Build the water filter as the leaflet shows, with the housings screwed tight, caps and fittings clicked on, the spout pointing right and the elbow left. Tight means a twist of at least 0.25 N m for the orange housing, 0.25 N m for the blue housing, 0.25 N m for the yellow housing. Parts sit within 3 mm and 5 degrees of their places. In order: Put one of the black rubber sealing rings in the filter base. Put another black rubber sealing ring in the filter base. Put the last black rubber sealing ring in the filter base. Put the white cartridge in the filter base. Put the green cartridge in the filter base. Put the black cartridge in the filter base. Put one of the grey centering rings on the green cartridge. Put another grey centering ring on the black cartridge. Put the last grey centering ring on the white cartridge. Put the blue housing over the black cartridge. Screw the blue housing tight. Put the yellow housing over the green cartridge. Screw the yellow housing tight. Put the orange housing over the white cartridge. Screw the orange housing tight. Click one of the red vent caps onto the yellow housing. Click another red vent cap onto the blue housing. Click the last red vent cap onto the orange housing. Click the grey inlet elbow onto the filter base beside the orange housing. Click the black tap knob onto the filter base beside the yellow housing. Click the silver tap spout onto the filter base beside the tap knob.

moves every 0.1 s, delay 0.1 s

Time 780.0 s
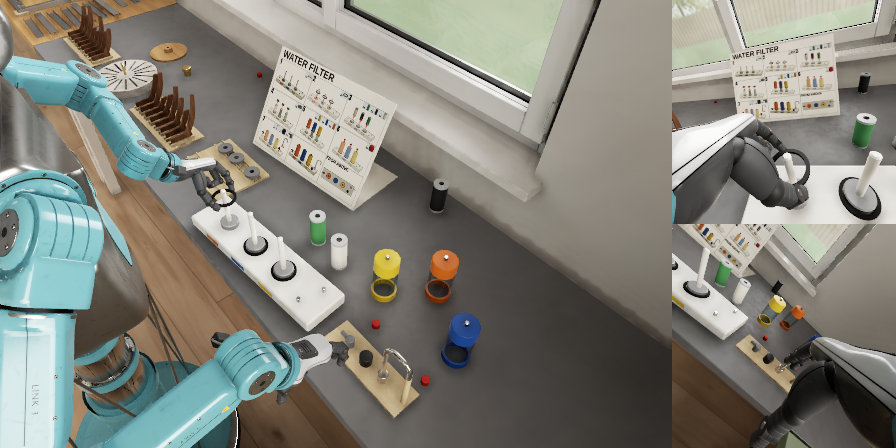C547 R490695349500600500577500564096t515488623i521606624m504606625e415653288 L433702465547587483466500406037t515490624i515420625m506455564e353650503

L500525500
L500524500e500507494
L499522500
L499519500
L499515500
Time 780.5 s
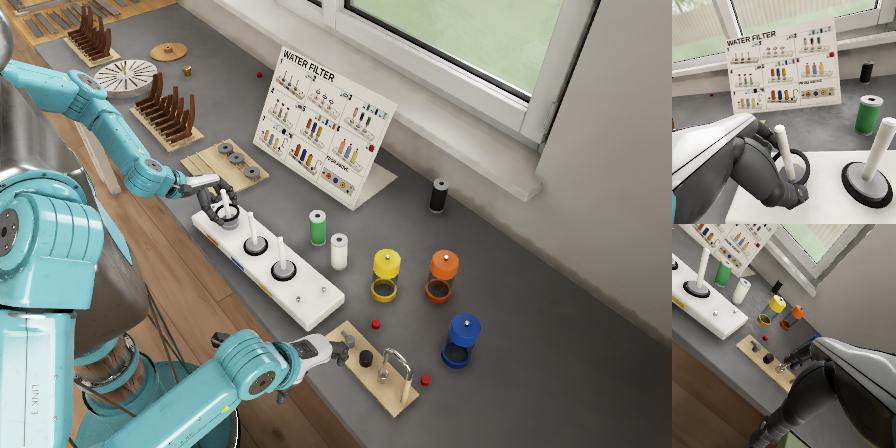C547 R490695349500600500577500564096t515488623i521606624m504606625e415653288 L433714465547587483466500406037t515490624i515420625m506455564e352655499

L500510500
L500505500
L500502500
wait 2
L500501500
L501502500
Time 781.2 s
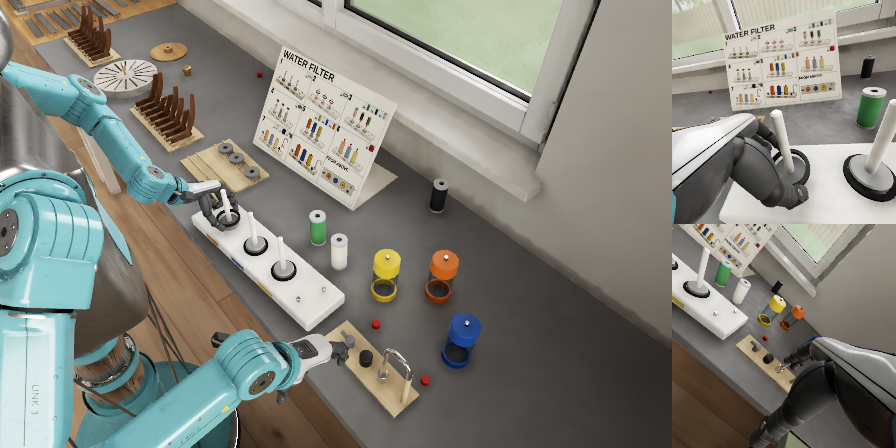C547 R490695349500600500577500564096t515488623i521606624m504606625e415653288 L433718465547587483466500406037t515490624i515420625m506455564e351656498

L501502500
L501502500
L501503500
L501504500
L500504501
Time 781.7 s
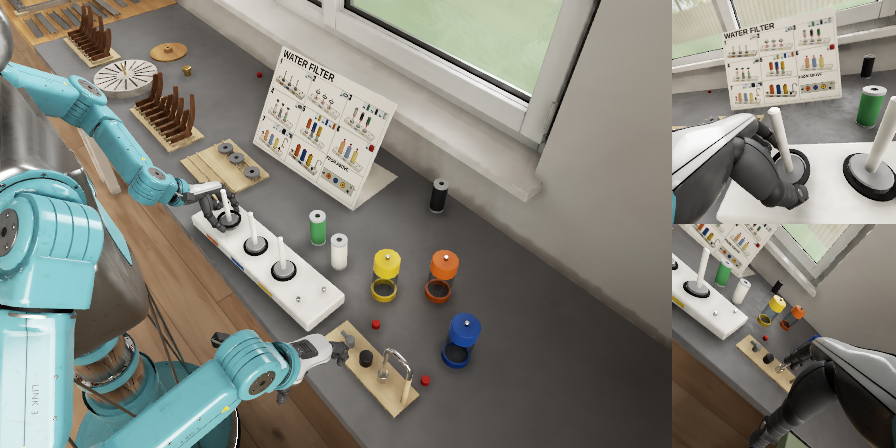C547 R490695349500600500577500564096t515488623i521606624m504606625e415653288 L433719465547587483466500406037t515490624i515420625m506455564e351657497

L500503501
L500503501
L500503500
Le503499500
L499502499
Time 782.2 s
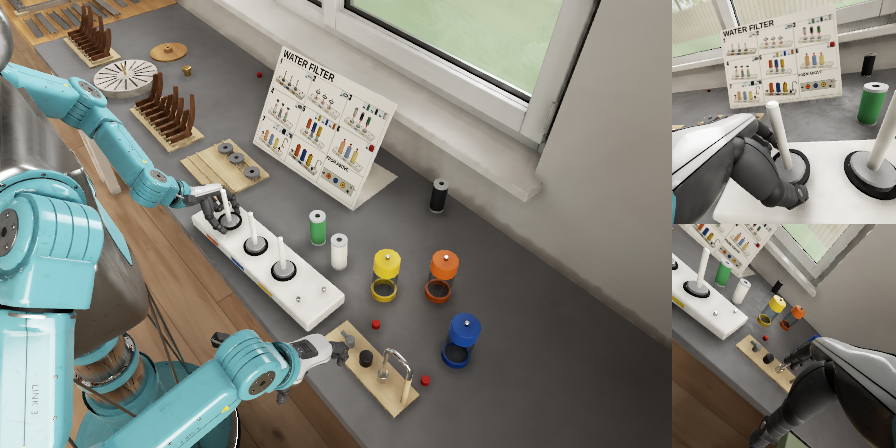C547 R490695349500600500577500564096t515488623i521606624m504606625e415653288 L433721466547587483466500406037t515490624i515420625m506455564e351658497

L500503500
L500500500
hold
hold
hold
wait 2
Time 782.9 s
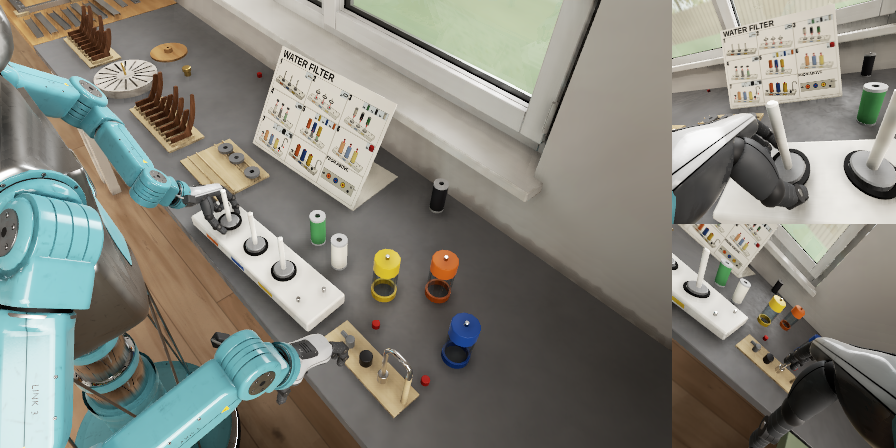C547 R490695349500600500577500564096t515488623i521606624m504606625e415653288 L433721465547587483466500406037t515490624i515420625m506455564e352657497

Lt500495500i500505500
Lt500498500i500502500
L500499500t500501500i500499500
Lt500501500i500499500
Lt500502500i500498500
Lt500503500i500497500
Lt500506500i500493500m500501502
Li500492500m500501505
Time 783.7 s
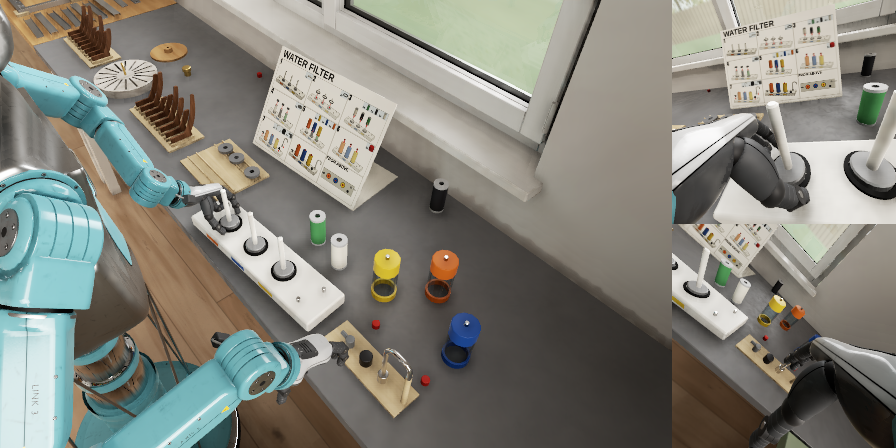C547 R490695349500600500577500564096t515488623i521606624m504606625e415653288 L433720465547587483466500406041t515492624i515418625m506455564e352657497

Lm500500506
Lm500500506
Lm500500506
hold
hold
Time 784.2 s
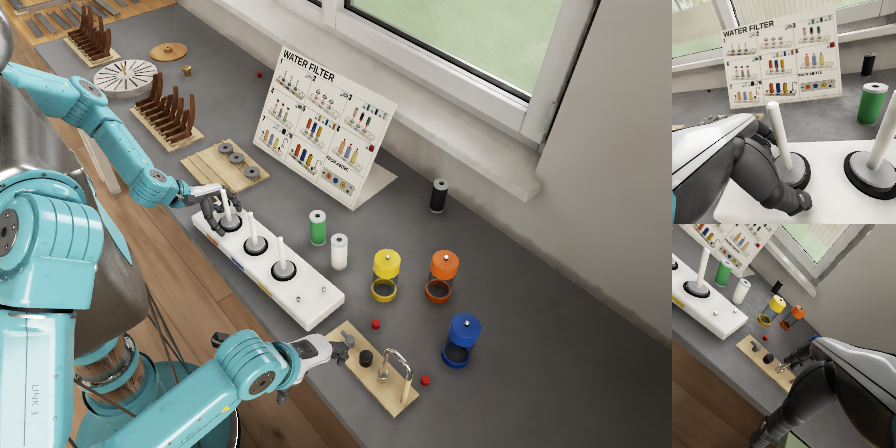C547 R490695349500600500577500564096t515488623i521606624m504606625e415653288 L433720465547587483466500406049t515498624i515410625m506456572e352657497

hold
hold
L500499500
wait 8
Ri501500500m501500500
Ri502500500m502500500
Ri502500500
hold
hold
hold
hold
R501497511500499500500t500503501i501494501m500497500 L500488500
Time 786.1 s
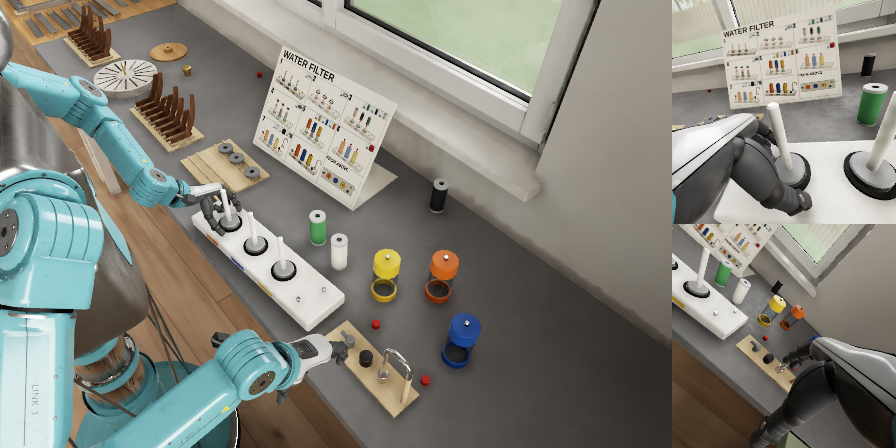C547 R490695349500600500577500564096t515488623i523606624m506606625e415653288 L433720465547587483466500406049t515498624i515410625m506456574e352657497

R501493524500498500500t500508501i501488501m500491500 L500476500
R502489536500496500500t500511501i500486501m500488500 L501464500
R502487542500496500500t500512500i500488500m500488500 L501457500e505485511
R502487545500496500500t500511500i500496500m500489500 L501454500
R502487546500495500500t500505500i500496500m501495500 L500455500
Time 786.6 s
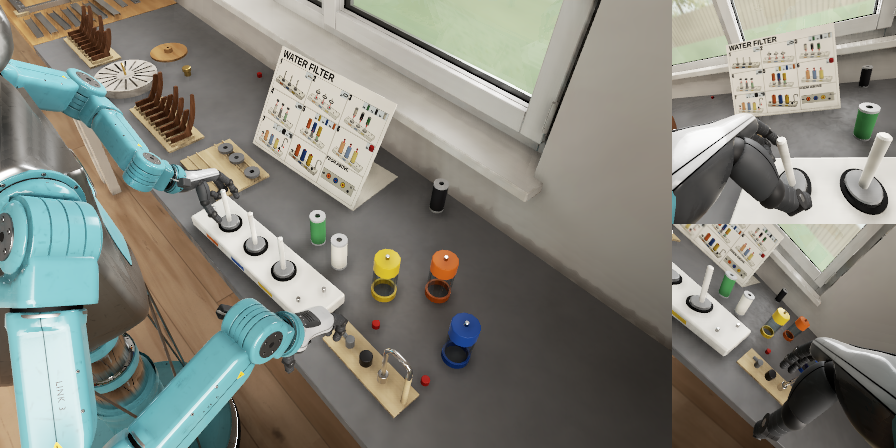C547 R490691360500600500574500567081t515498624i524592626m506596625e427656292 L434708465547587483466500406049t515498624i515410625m506456574e352653501

R502487545500495500500i500501500m501500500 L500454502501500501500e507481510
R503488545501495500500t500506500i500497500m500499500 L499455506501501502500
R504489546501496500500t500502500i500499500m500497500 L495463517502504503500
R504491546501496500500t500504500i500498500m500497500e534512539 L490473529504507506500
R505493547501496500500t500499500 L486484538505509507500e471467520
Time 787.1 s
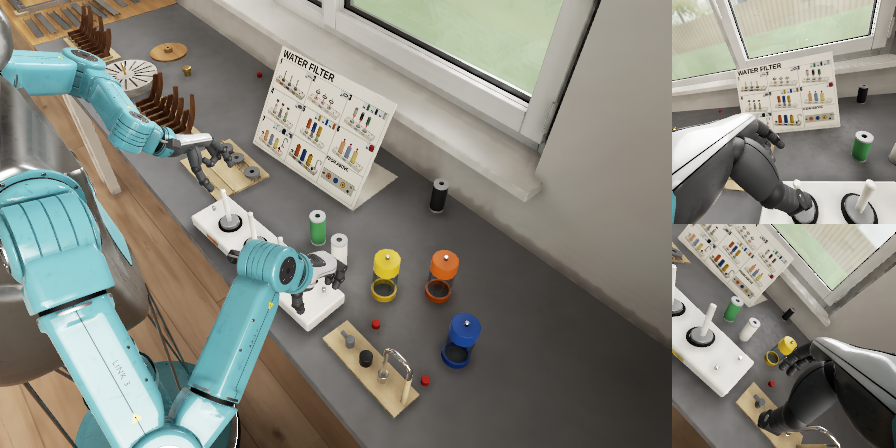C547 R492685384500600499568500573066t515507624i524587626m506589625e449659305 L433685467545588483465500406049t515498624i515410625m506456574e353642507

R506496547501496500500 L485492541506509508500
R508498547500496500500 L484495542506510508500
R509501546500496500500 L484495543506510509500
R510504546501497500500 L484496544506510509500
R511507546501497500500 L484496543505510508500
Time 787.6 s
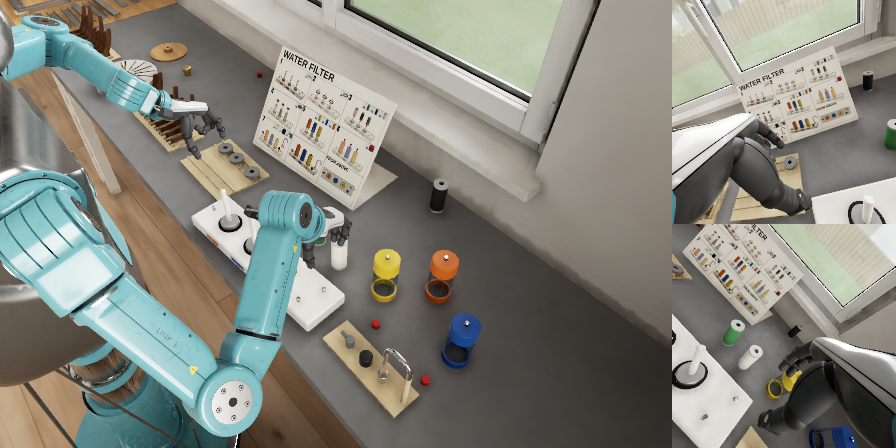C547 R495683411500600499562501578064t515507624i524586626m507587625e462664329 L424678490528595487448503415049t515498624i515410625m506456574e335627515

R512508546501497499500 L485496542505509508500e473479501
R511510545501497499500 L485496542506509508500
R510518540501497500500 L486496542506510508500
R509527533 L486496542506510508500
R505532519 L487496539506509508500
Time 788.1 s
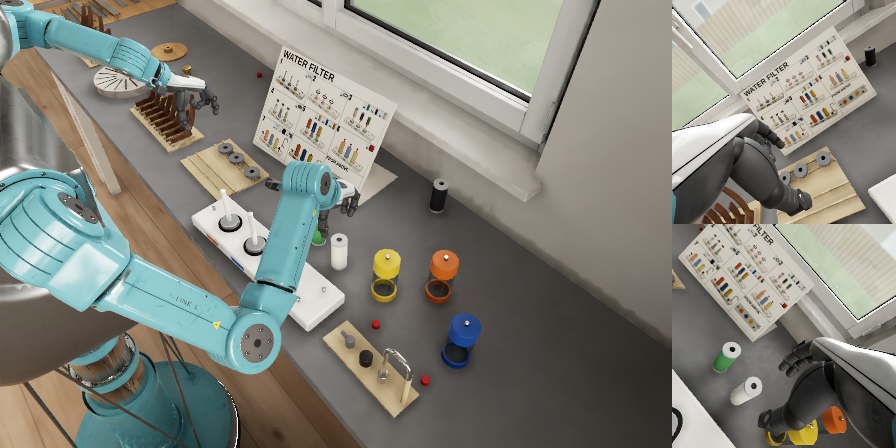C547 R500687433500600499558501581064t515507624i524586626m507587625e465664350 L416676510513599492435503424049t515498624i515410625m506456574e322618515

R502534507 L487497533505508507500
R500529500 L490498524504506505500
R500520499 L493498517503504503500
R499511500 L497499510
R500504500
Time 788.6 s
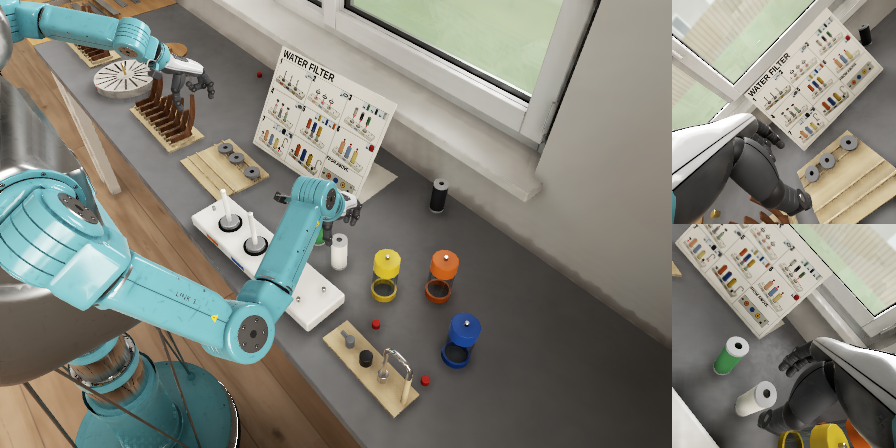C547 R502703440500600500558500582064t515507624i524586626m507587625e461667354 L409675529500600500424500435049t515498624i515410625m506456574e317615514

hold
hold
hold
hold
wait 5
R500502500
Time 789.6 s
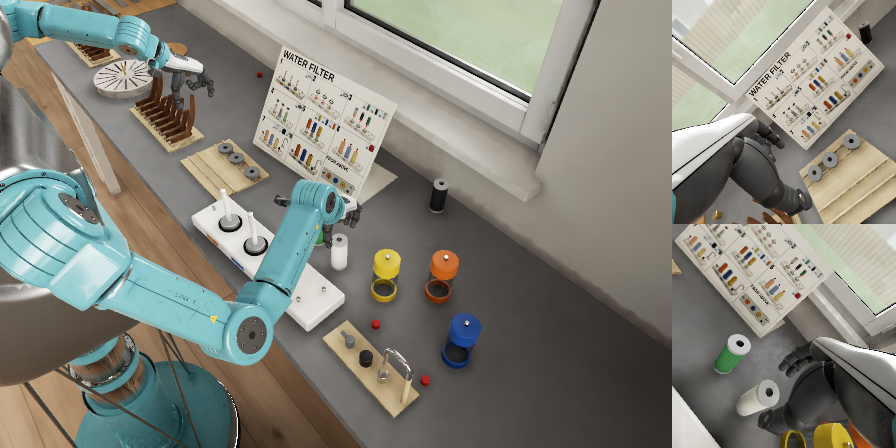C547 R502704440500600500558500582064t515507624i524586626m507587625e461667354 L409675529500600500424500435049t515498624i515410625m506456574e317615514

R500505500
R500506500500499500500
R500506500
R500506500
R499506501
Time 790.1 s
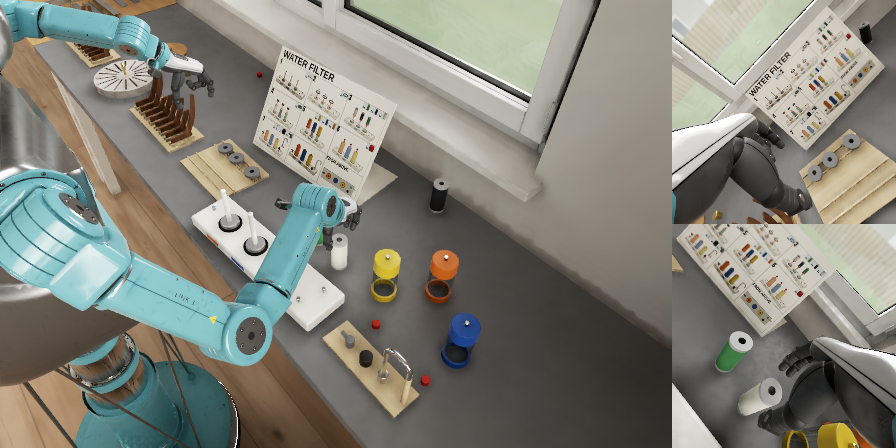C547 R502706440500600500557500582064t515507624i524586626m507587625e461668354 L409675529500600500424500435049t515498624i515410625m506456574e317615514

R500506501
R500506500
R500506500
R500506500
R500506500
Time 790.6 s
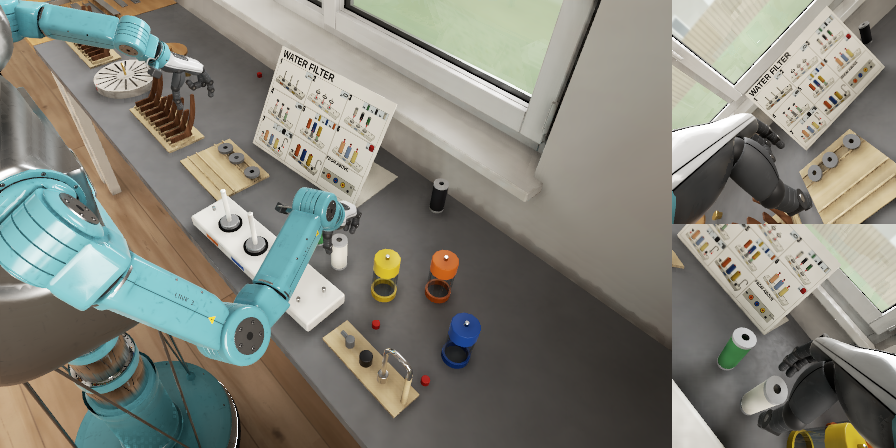C547 R502709440500600500557500582064t515507624i524586626m507587625e460668354 L409675529500600500424500435049t515498624i515410625m506456574e317615514

R500506500
R500506500
R500506500499500499500
R500506500
R500506501500500500500
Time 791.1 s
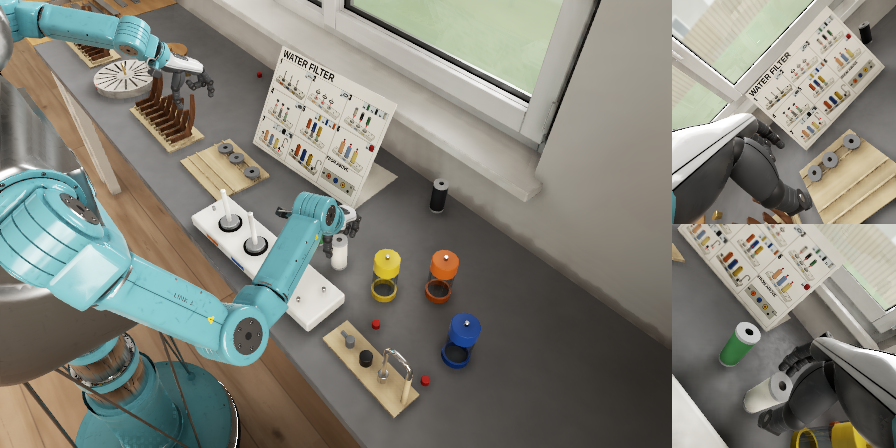C547 R502713440501600499557500582064t515507624i524586626m507587625e459669354 L409675529500600500424500435049t515498624i515410625m506456574e317615514

R500505500
R500503500
hold
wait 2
Rt500505500i500495500m500494500
Rt500511500i500490500m500489500
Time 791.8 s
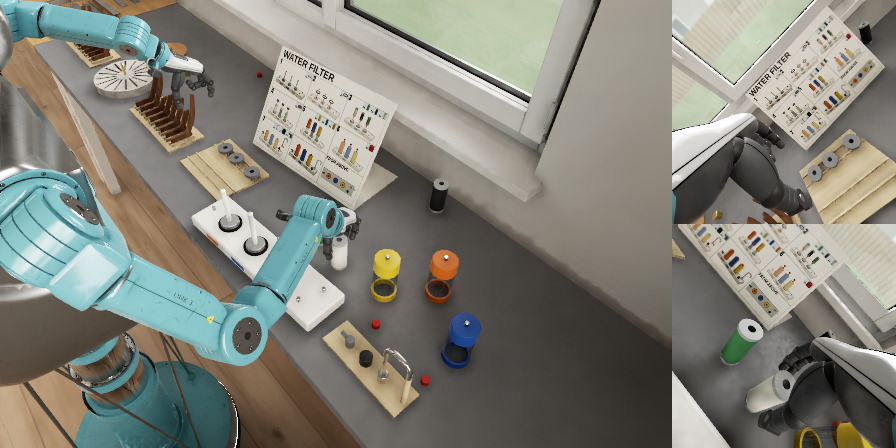C547 R502715440500600499557500582064t515507624i524586626m507587625e459669354 L409675529500600500424500435049t515498624i515410625m506456574e317615514

Rt500512500i500489500m500488500
Rt500511500i500488500m500488500
Rt500510500i500487500m500488500
Rt500510500i500487500m500488500
Rt500499500i500498500m500497500
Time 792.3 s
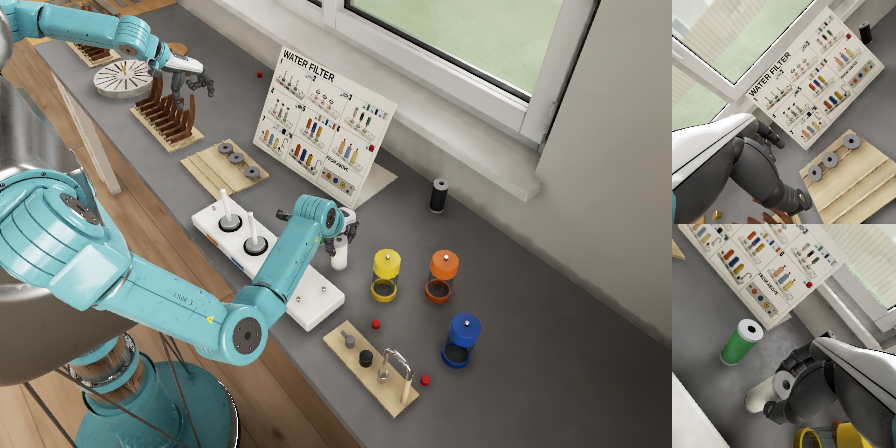C547 R502714440500600499557500582034t515521625i524570626m507570626e459669354 L409675529500600500424500435049t515498624i515410625m506456574e317615514

Rt501506498i499498498m500500498
Rt501514496i499496497m499498497
Rt501517496i499494498m499496498
Ri499493498m500494498
Ri499490498m500493498
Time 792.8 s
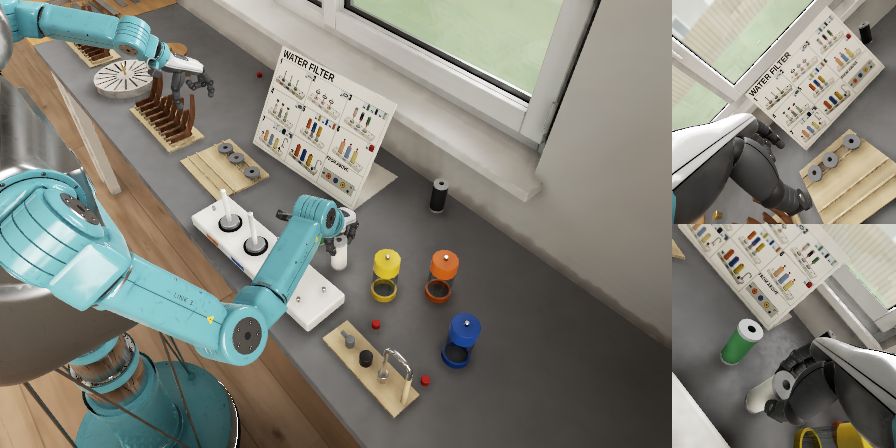C547 R502715440500600499557500582032t515522624i524570625m506569625e459669354 L409675529500600500424500435049t515498624i515410625m506456574e317615514

hold
hold
R500488500
R499475500
R498462501
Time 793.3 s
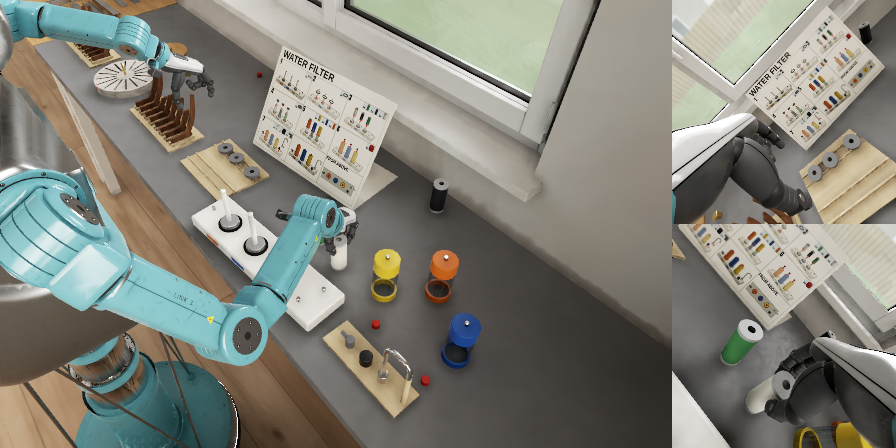C547 R502714440500600499557500582031t515522624i524569625m506568625e459669354 L409675529500600500424500435049t515498624i515410625m506456574e317615514

R496456501
R494453501
R492453502
R490454504
R486455505
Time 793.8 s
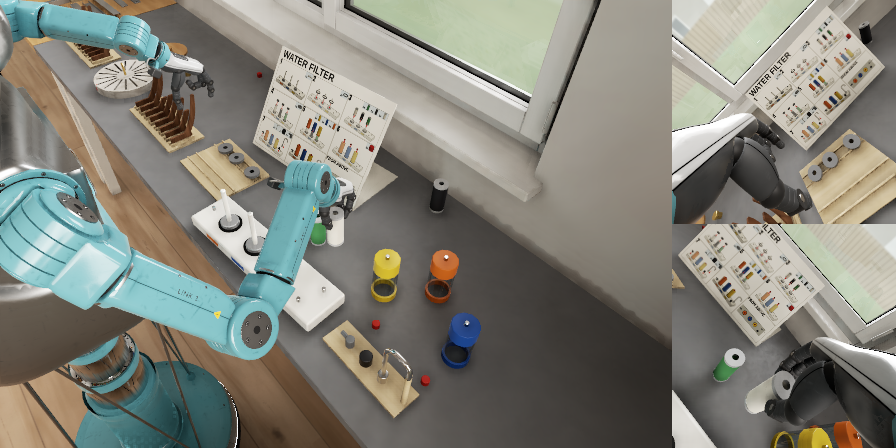C547 R500690441501600500557500582031t515522624i524569625m506568625e464665356 L409675529500600500424500435049t515498624i515410625m506456574e317615514

R479459507
R473465510
R466474514
R460483516
R457492517
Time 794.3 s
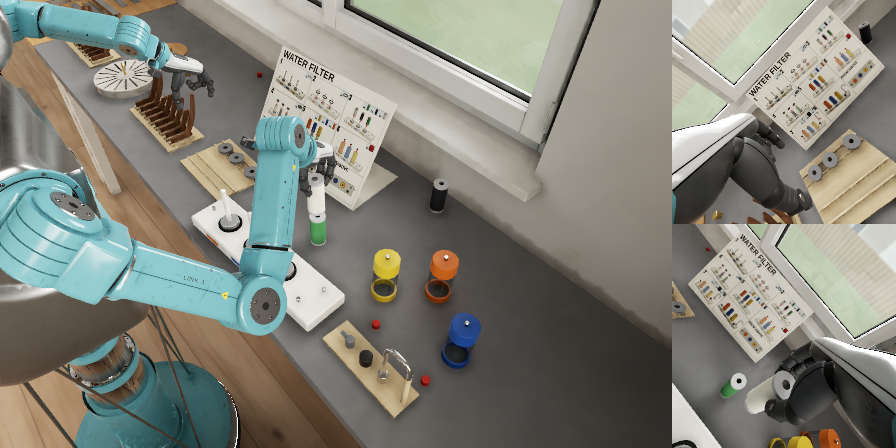C547 R487671445501600500557500582031t515522624i524569625m506568625e466661365 L409675529500600500424500435049t515498624i515410625m506456574e317615514

R456498518t502515497i498491498
R456501518e495498517
R455502518e505490514
R456502517e509485515
R456503518501500501500e507484518
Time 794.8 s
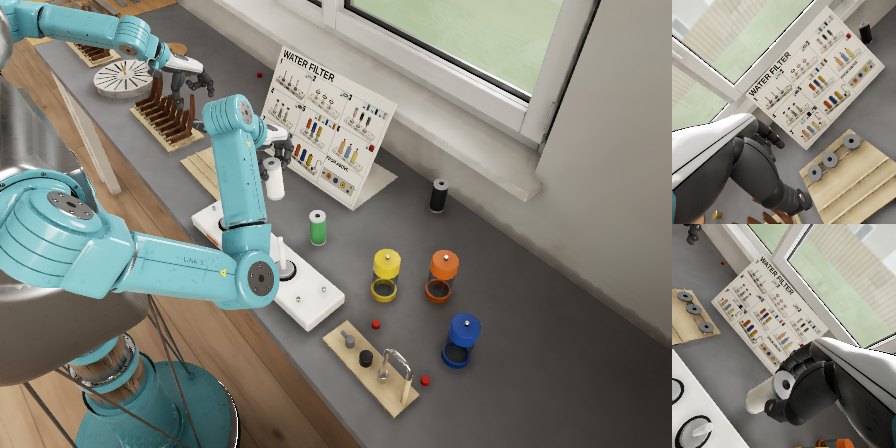C547 R464669454501600499557500582031t515522624i524569625m506568625e463661375 L409675529500600500424500435049t515498624i515410625m506456574e317615514

R455503517e505482522
R456504516e503481524
R461506514e501482522
R467510511e495490518
R476511507
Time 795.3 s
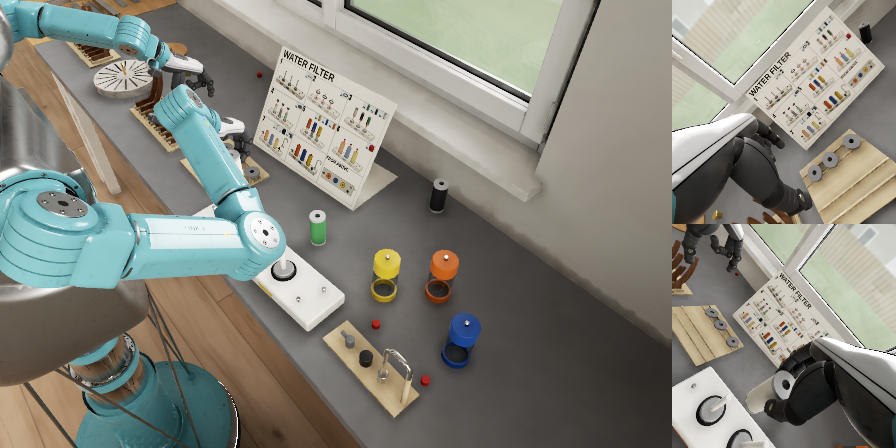C547 R443671462501600500557500582031t516522624i524569625m506568625e465651386 L409675529500600500424500435049t515498624i515410625m506456574e317615514

R484509505
R492506502
hold
hold
hold
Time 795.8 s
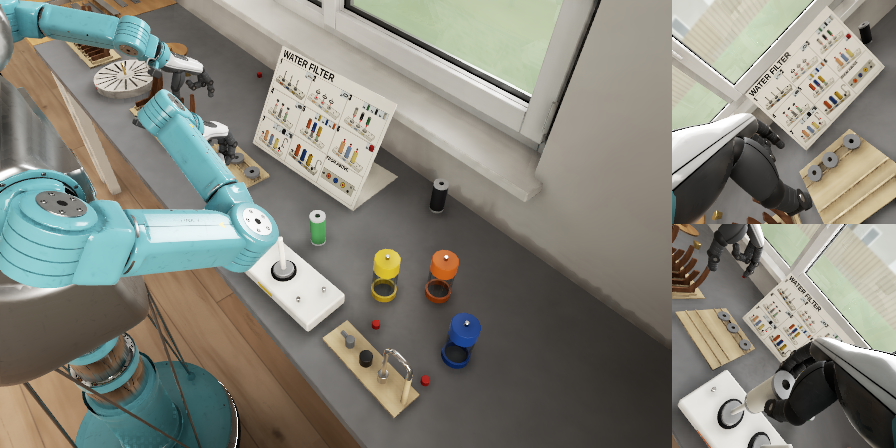C547 R434675465500600500557500582031t516522624i524569625m506568625e462652390 L409675529500600500424500435049t515498624i515410625m506456574e317615514

R500500500
R500502500
R500505500500500501500
R501506500
R501506500
R500506500
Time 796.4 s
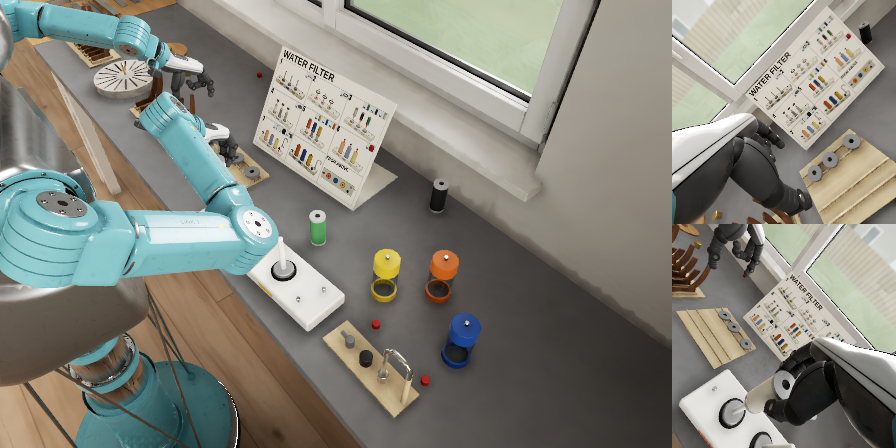C547 R434677465499600500557500582031t516522624i524569625m506568625e462653389 L409675529500600500424500435049t515498624i515410625m506456574e317615514

R499506500501500500500
R500505500
R500505499
R500506500
R500506500
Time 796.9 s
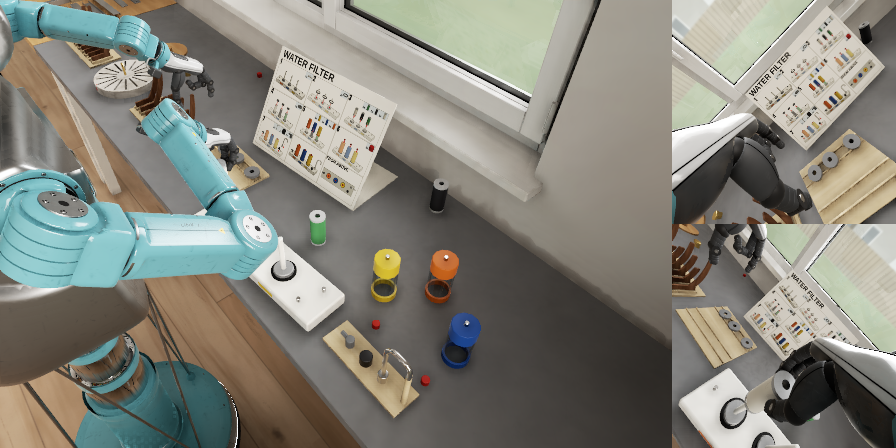C547 R434680465499600501557500582031t516522624i524569625m506568625e461654387 L409675529500600500424500435049t515498624i515410625m506456574e317615514

R500506500
R500506499
R500506499
R500505500
R500505500
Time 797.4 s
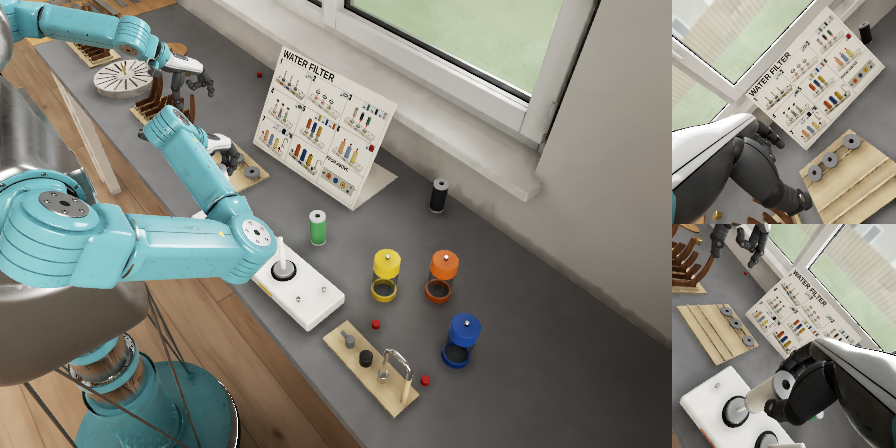C547 R434683465499600501557500582031t516522624i524569625m506568625e461656386 L409675529500600500424500435049t515498624i515410625m506456574e317615514

R500506500t500515497
R501506500
R500506500
R500506500
R500506500
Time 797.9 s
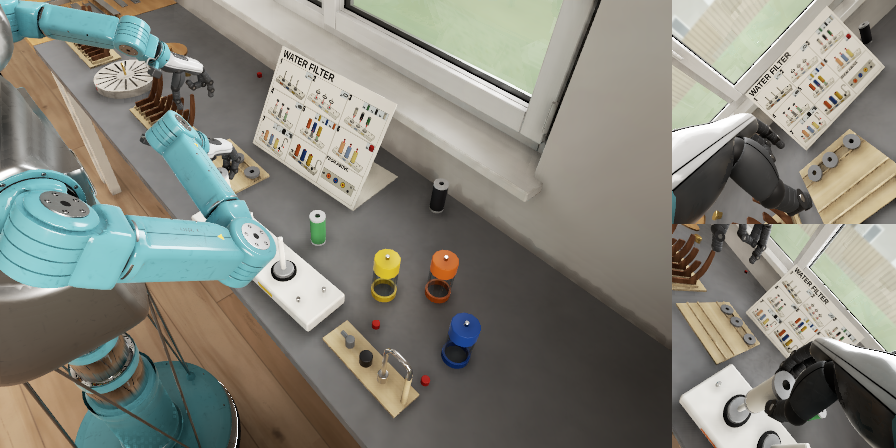C547 R434686465499600501557500582031t515522624i524569625m506568625e460657385 L409675529500600500424500435049t515498624i515410625m506456574e317615514

R500506500
R500506500
R500505500
R500505500
R500506500
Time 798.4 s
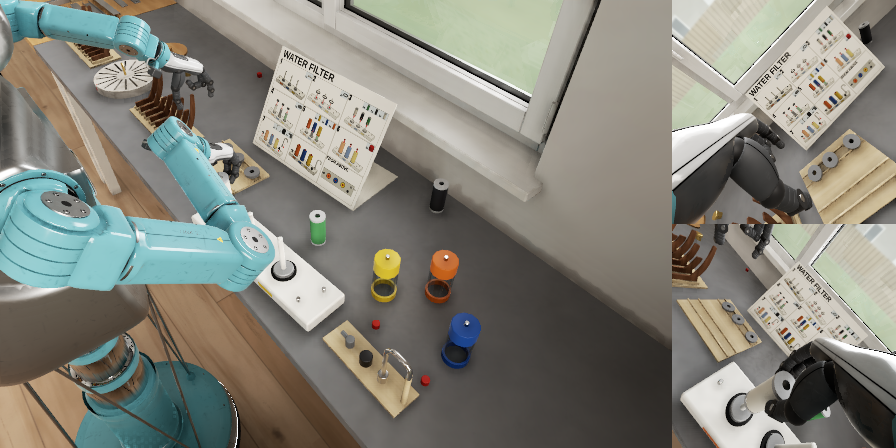C547 R434689465499600501557500582031t515522624i524569625m506568625e460658384 L409675529500600500424500435049t515498624i515410625m506456574e317615514

R500506500
R500506500
R500506500
R500505500
R500505500e502499500
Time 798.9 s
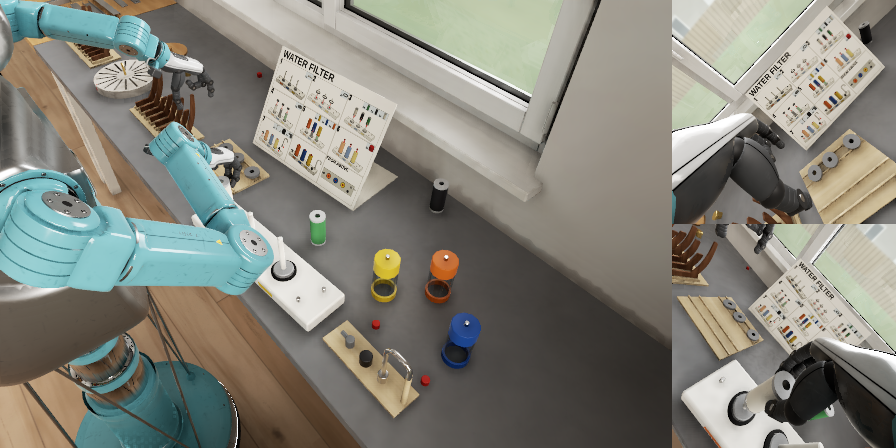C547 R434692465499600501557500582031t515522624i524569625m506568625e459659383 L409675529500600500424500435049t515498624i515410625m506456574e317615514

R500506500
R500506500
R500506500
R500506500
R500506500
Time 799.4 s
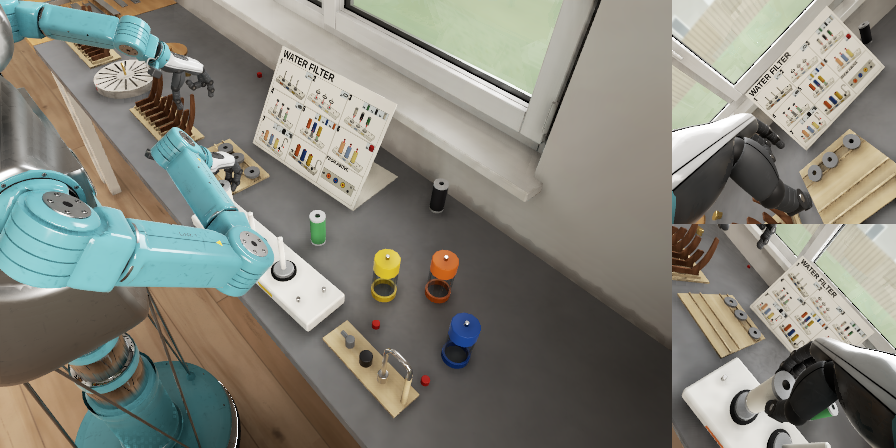C547 R434695465499600501557500582031t515522624i524569625m506568625e460659383 L409675529500600500424500435049t515498624i515410625m506456574e317615514

R500506500
R500506500
R500506500t502515497m500494499
R500506500
R500505500
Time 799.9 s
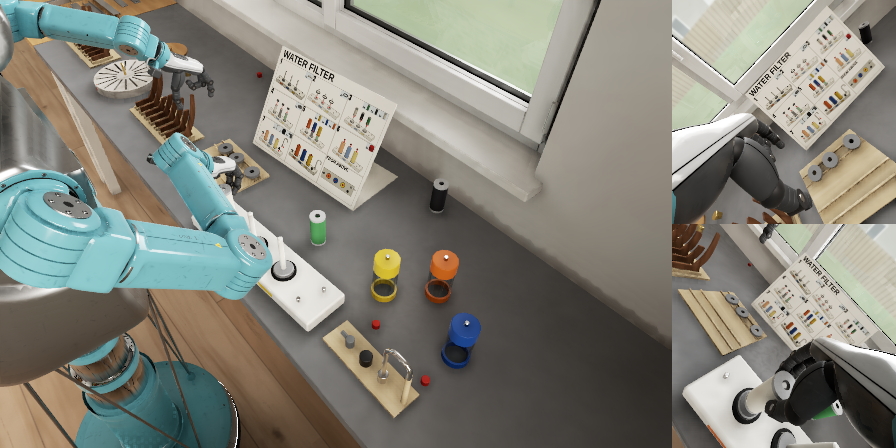C547 R434699465499600501557500582031t515522624i524569625m506568625e459660382 L409675529500600500424500435049t515498624i515410625m506456574e317615514

R500505500
R500506500
R500506500
R501505500
R501505500
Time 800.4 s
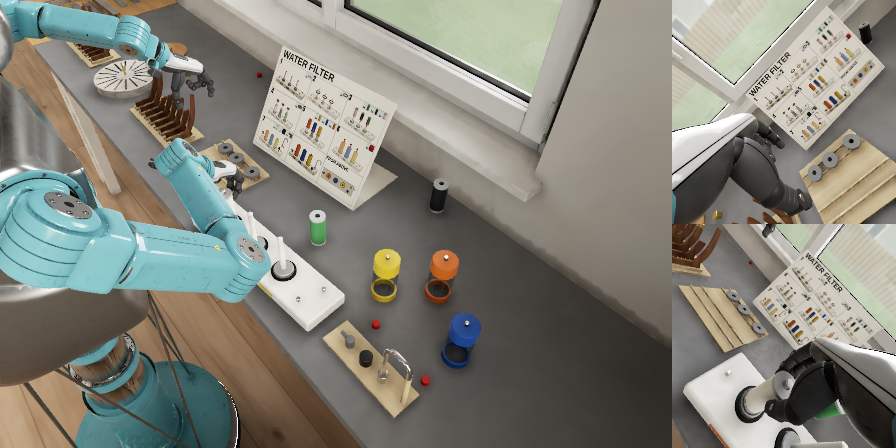C547 R434702465499600501557500582031t515522624i524569625m506568625e458661381 L409675529500600500424500435049t515498624i515410625m506456574e317615514

hold
R500500500500500500500
hold
hold
hold
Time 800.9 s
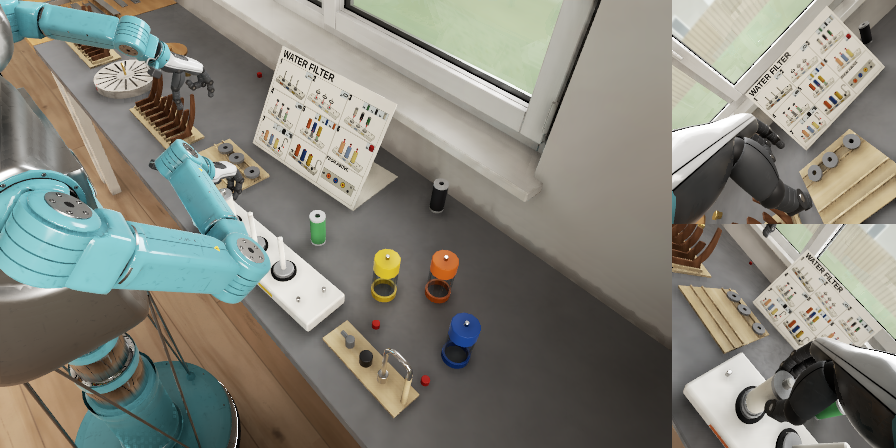C547 R434702465499600501557499582031t515522624i524569625m506568625e458662381 L409675529500600500424500435049t515498624i515410625m506456574e317615514

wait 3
R501501499499500500500t501507499i500496499m500497499
Rt500499500i500501500m500501500
hold
R500501500t500499500i500502500m500502500
Rt500498500i500502500m500502500
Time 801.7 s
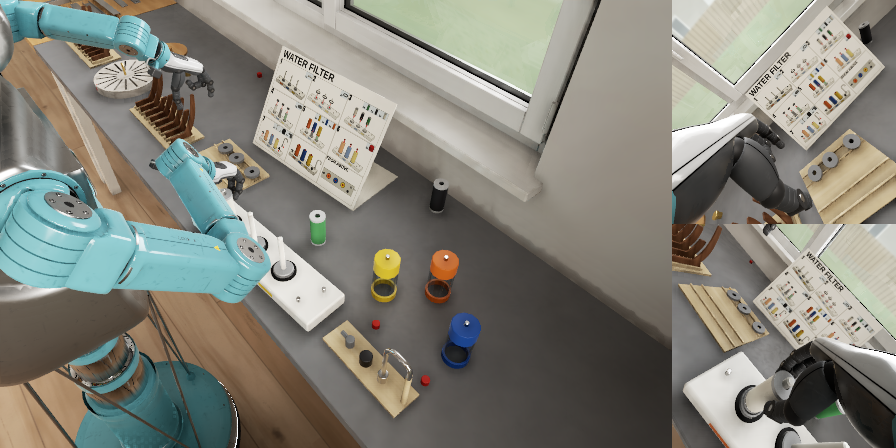C547 R434702465499600500557500582034t515520624i524570625m506569626e458661381 L409675529500600500424500435049t515498624i515410625m506456574e317615514

Rt500497500i500503500m500503500
Rt500491500i500509500m500510500
Rt500488500i500513500m500515500
Rt500491500
hold
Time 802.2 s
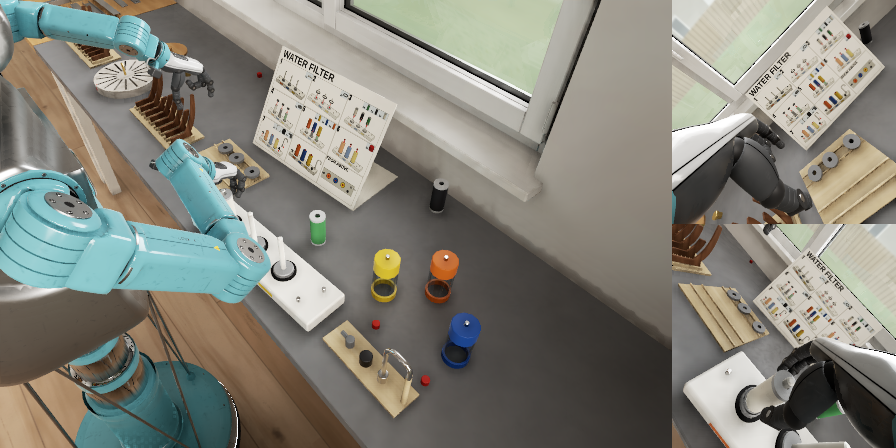C547 R434702465499600500557500582052t515513624i524580626m506579626e458662381 L409675529500600500424500435049t515498624i515410625m506456574e317615514

hold
hold
hold
R500488500t500499500i500502500m500501500
R500475500
R501462500i500501500
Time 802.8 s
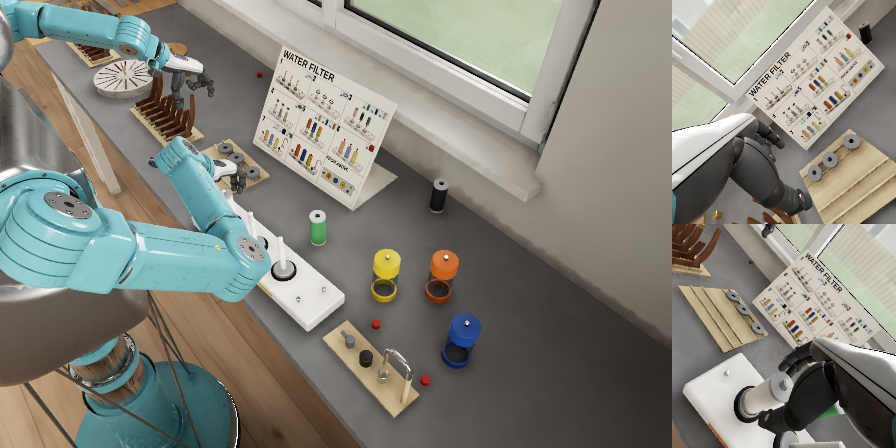C547 R434699465499600501557500582063t515507624i524586625m506586625e458661381 L409675529500600500424500435049t515498624i515410625m506456574e317615514

R504458500
R517464499
R532477497e520485493
R543490495
R547499495
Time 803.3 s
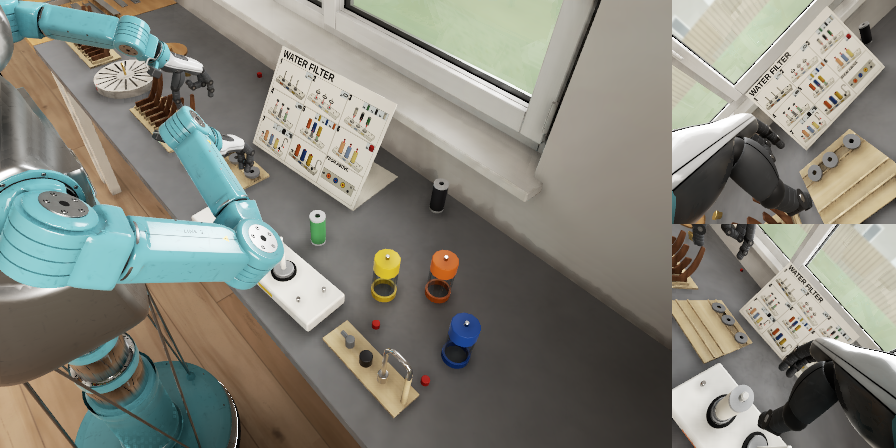C547 R443682464499600501557500582064t515507624i524587625m506587625e464655383 L409675529500600500424500435049t515498624i515410625m506456574e317615514

R548503495
R548504495
R548503494
R548503494
R548505494500501499500
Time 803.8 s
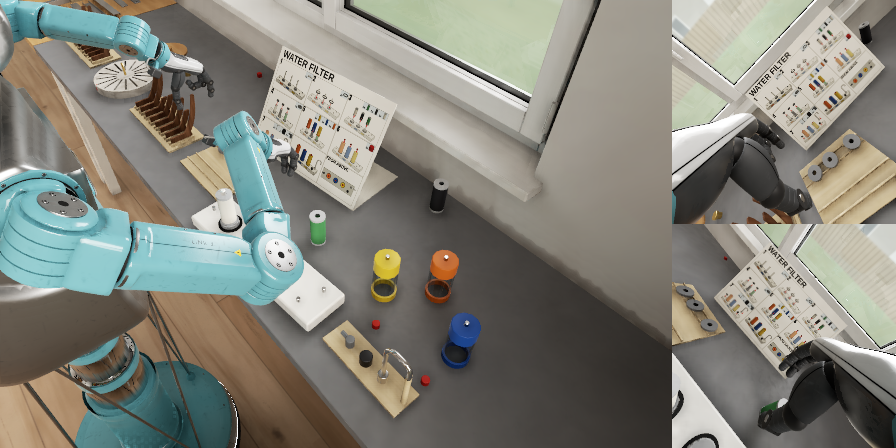C547 R469684461499600500557500582064t515507624i524587625m506587625e473651372 L409675529500600500424500435049t515498624i515410625m506456574e317615514

R546509494e510491486
R538520495
R528532496
R514539498
R505537499
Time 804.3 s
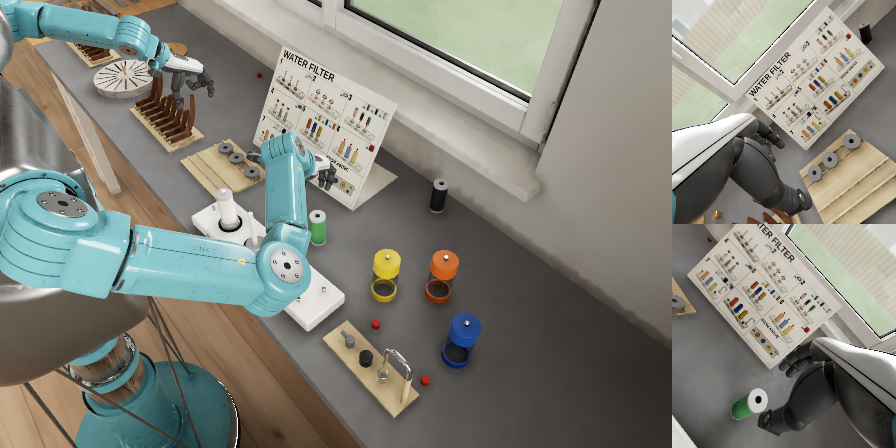C547 R487692459500600500558500582064t515507624i524587625m506587625e477649366 L409675529500600500424500435049t515498624i515410625m506456574e317615514

R500529500
R499520500
R499510500
hold
hold
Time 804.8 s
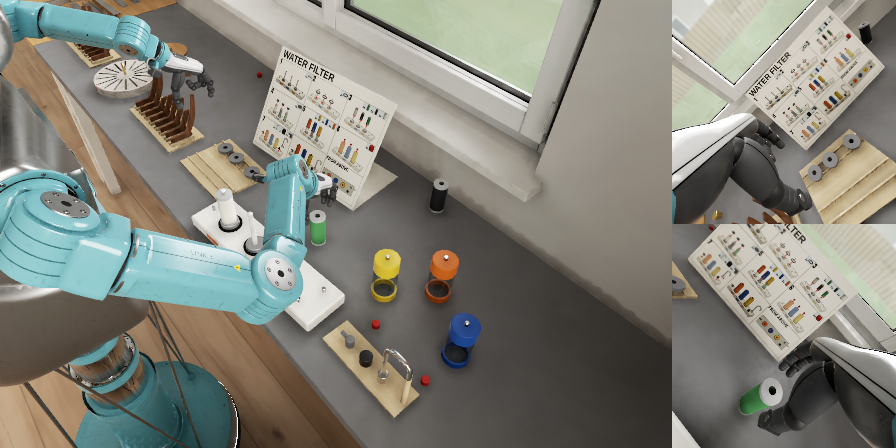C547 R489706459500600500558500582064t515507624i524587625m506587625e473654365 L409675529500600500424500435049t515498624i515410625m506456574e317615514

hold
R500501500
R501503500
R500505501
R500506501
R500506500
R500506499
